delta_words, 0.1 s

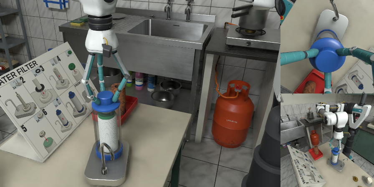R -99 379 644, 0 100 0, -97 0 23, 40, tips 0 -25 198, 22 13 199, -24 16 199. Camera 618, 0 49 87, 100 0 0

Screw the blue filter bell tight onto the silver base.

R left 2 cw 25 close 15t500533488i458476480m543472479
